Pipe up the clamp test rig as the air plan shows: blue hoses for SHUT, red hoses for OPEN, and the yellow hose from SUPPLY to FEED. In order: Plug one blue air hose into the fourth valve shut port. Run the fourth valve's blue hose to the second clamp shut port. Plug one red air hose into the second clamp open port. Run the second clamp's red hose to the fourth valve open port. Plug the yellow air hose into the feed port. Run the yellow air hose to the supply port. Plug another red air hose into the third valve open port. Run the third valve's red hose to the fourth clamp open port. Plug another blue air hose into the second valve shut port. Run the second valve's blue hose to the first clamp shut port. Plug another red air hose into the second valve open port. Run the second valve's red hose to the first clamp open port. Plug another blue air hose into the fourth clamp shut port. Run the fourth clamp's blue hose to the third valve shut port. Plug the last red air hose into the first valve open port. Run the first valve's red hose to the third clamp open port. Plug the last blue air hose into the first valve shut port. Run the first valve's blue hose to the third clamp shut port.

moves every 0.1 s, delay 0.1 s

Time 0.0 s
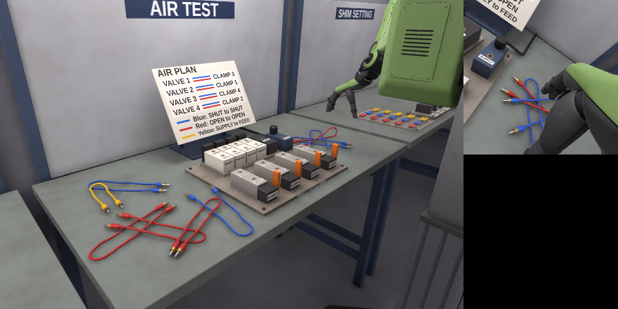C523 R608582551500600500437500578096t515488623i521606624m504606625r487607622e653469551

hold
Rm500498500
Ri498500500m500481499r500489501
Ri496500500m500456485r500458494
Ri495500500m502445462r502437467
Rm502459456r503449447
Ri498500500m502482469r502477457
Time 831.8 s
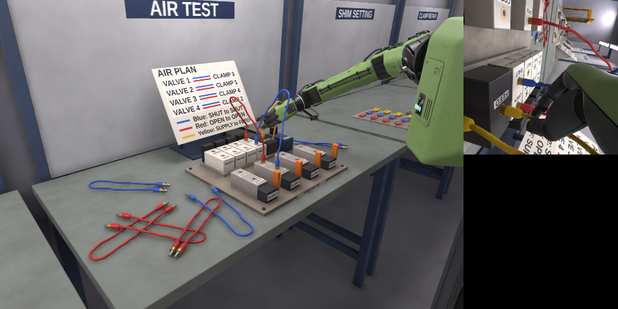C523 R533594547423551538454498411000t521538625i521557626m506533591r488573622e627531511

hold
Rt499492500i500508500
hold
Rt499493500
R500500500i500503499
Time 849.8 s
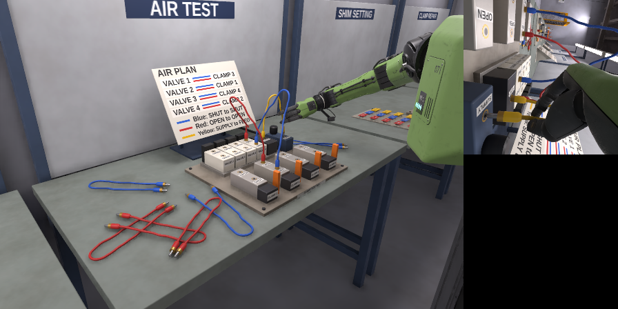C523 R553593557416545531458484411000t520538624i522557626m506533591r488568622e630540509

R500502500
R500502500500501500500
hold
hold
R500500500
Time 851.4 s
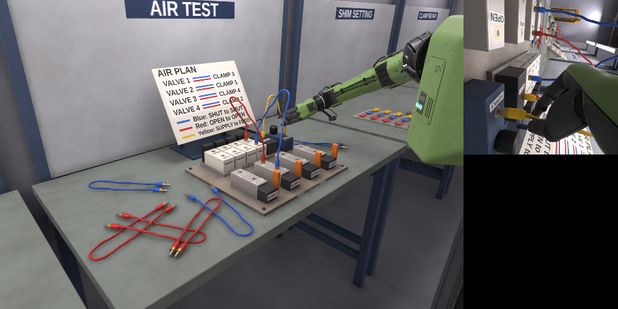C523 R555595559420550535455490411000t519539624i521557626m506533591r488568622e630537509

hold
hold
hold
Rt500494500i500508500
hold
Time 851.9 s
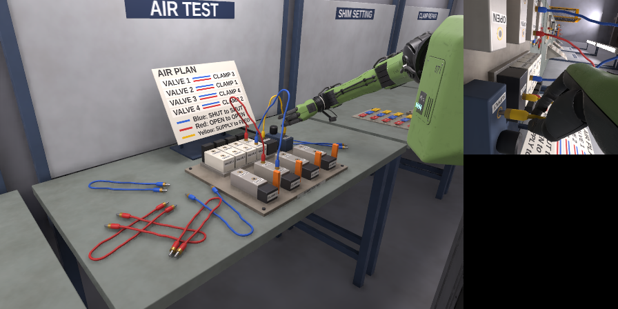C523 R555596559421550535455490412000t520539624i521556626m506533591r488568622e630538509

Rt500495501i500505500
hold
hold
hold
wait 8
R500500500500499499500
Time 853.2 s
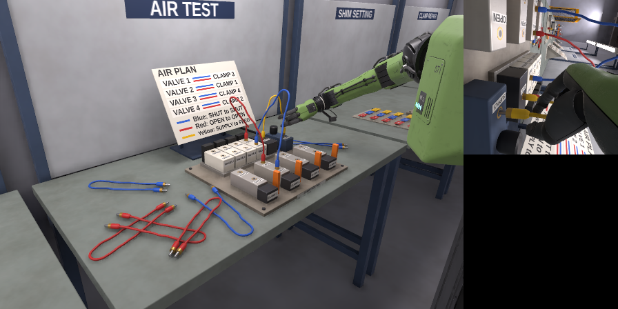C523 R555596559421550535455490412000t520534625i521562626m506533591r488568622e630538509

R501500500501499498500
R501500500503498498500
R501499499503498498500
R501499498503498498500
R501499499503498498500
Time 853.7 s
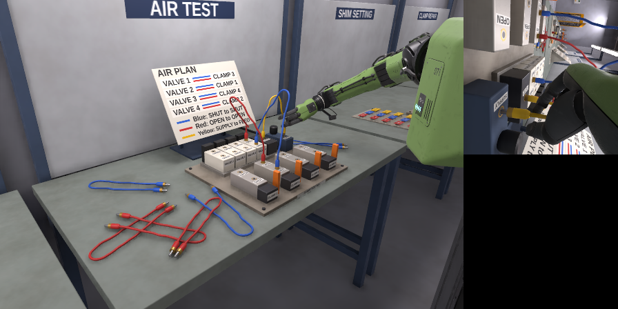C523 R555596559421551534457494410000t520534625i521562626m506533591r488568622e630536510

R501499499502498498500
R501500499502498498500
R500500500501499499500
hold
hold
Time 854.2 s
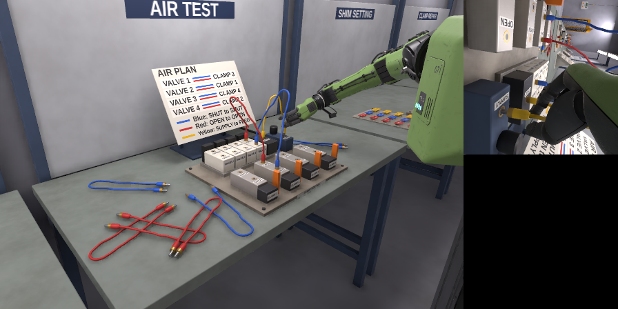C523 R556596559422552534459498409000t520534625i521562626m506533591r488568622e629534510

hold
Rt500509499i499491499
hold
Ri500491498
Rt500504499
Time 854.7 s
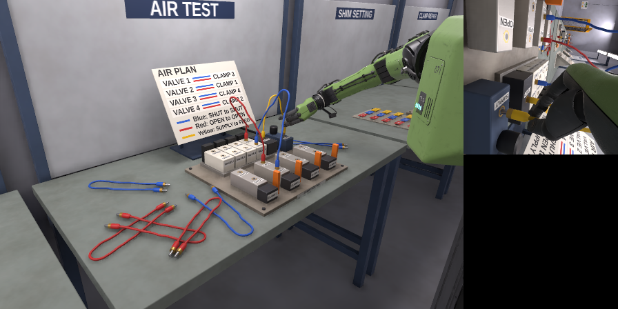C523 R556596559422552534459498409000t520538625i521557626m506533591r488568622e629534510

hold
hold
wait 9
R499501500499501501500
R498502499
R498502499499501501500
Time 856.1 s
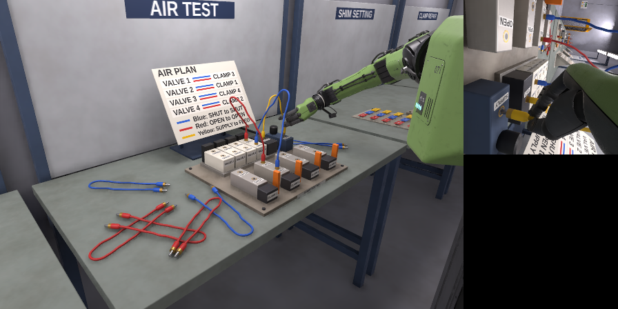C523 R555596559422552534459498409000t520539625i522557626m506533591r488568622e629534510

R499503500499501500500
R500503500500501500500
R500503500
hold
hold
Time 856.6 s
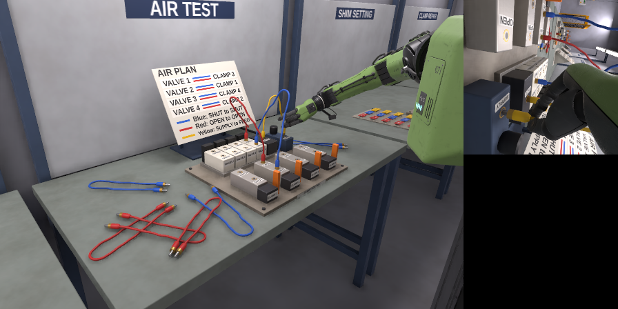C523 R555597558422551535457497410000t520539625i522557626m506533591r488568622e630535510

hold
R500504501e500504500
R500508501e500507500
R500508500
R500505500t501505498
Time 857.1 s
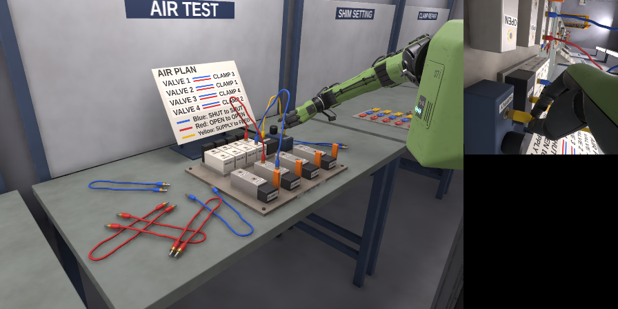C523 R555598559422551535457497410000t518539625i521557626m506533591r488568622e630537510

Rt504508497i499491498
Rt506511495i499488496
Rt504507498i499487496
Rt503506498i499484493
Rt502506499
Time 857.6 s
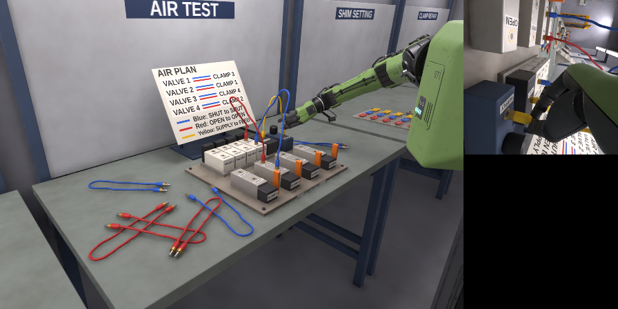C523 R555598558422551535457497410000t518537625i521555626m505533591r488568622e630537510

Ri498485493
Rt502506498
Rt502506498
Ri499485493
R500503501
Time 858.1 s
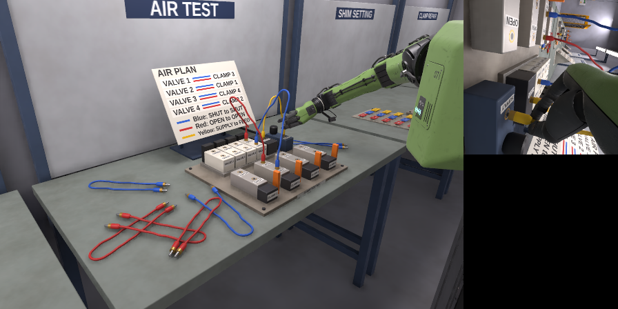C523 R555599558422551535457497410000t517536625i520553625m505533591r488568622e630537510

R500504501499501499500
R500505501
R500505501500501500500
R500504501500501500500t503508498
Rt505514496
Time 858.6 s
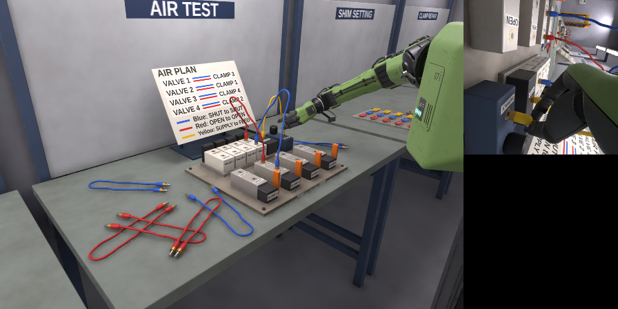C523 R555599558422551536457497410000t517536625i520553625m505533591r488568622e630538510

Rt507520494
R501506501t509524492
R501509501t510526491e501506499
R500512501t511528489e501508500
R500511501t512531485i500484493
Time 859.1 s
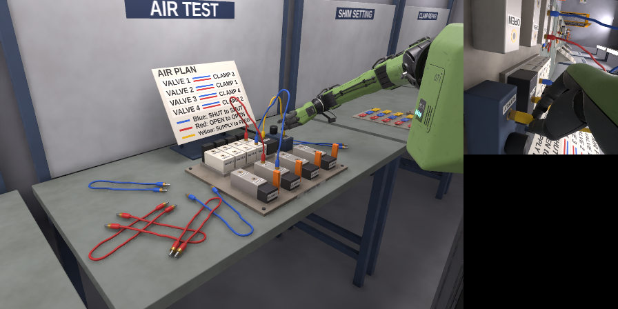C523 R555600558422551536456497410000t518539625i520556625m505534592r488568622e630539510

Rt512532483i500484493
Rt511532482i499484493
hold
hold
hold
hold
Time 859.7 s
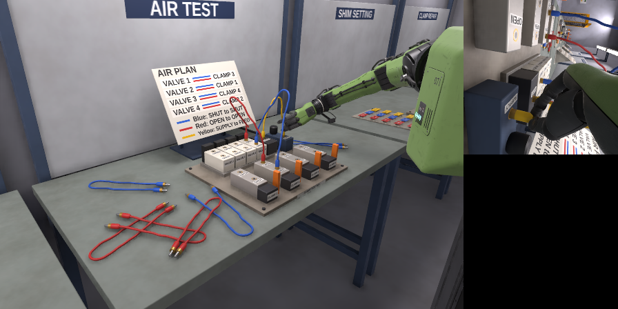C523 R555600559422551536456497410000t519540624i523557625m506534591r488568622e630540510

R501505500
R501499500e502493499
R500493500t501503499i497493498e501487499
R500489500t500504498i496490497e501486500
R500490499t500503499
Ri499493498
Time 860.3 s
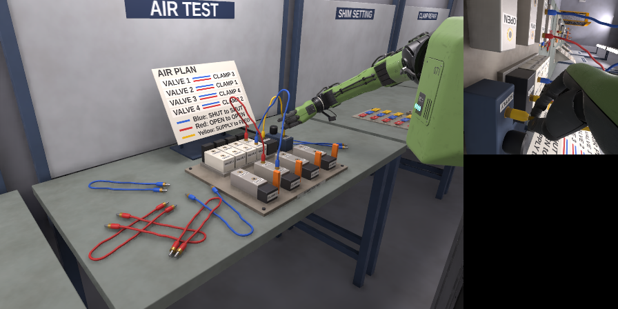C523 R555598559422552536456496410000t521538625i522556626m506533591r488568622e630535509

Ri500496499
R500496499
hold
Rt497499500i500502500
Rt497493500i500508500
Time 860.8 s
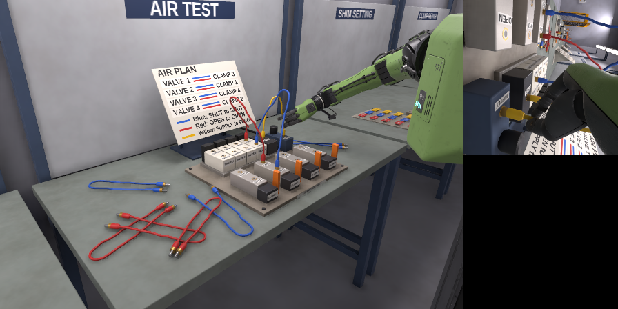C523 R555597559422552536456496410000t522538625i521556626m506533591r488568622e630535510

hold
Ri500505500
Rt500498500
hold
hold
